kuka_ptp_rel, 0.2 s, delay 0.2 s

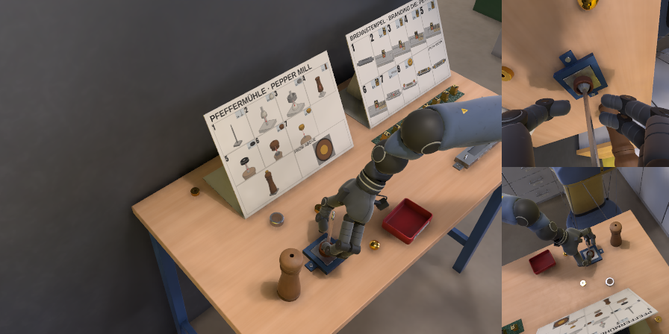R joints 126 61 -124 126 -48 18 12, 646 -212 63, 13 49 -86, -86 49 15, 45, tips 0 -34 159, 15 33 160, -15 33 160. Torso joints 530. Base. Camera 237 337 1034, 53 -43 -73, -63 -77 -1

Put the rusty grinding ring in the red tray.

PTP_REL {A1 -1.19, A2 0.03, A3 -0.13, A4 0.04, A5 0.52, A6 -1.05, A7 -0.52}
GRIP(44.9)
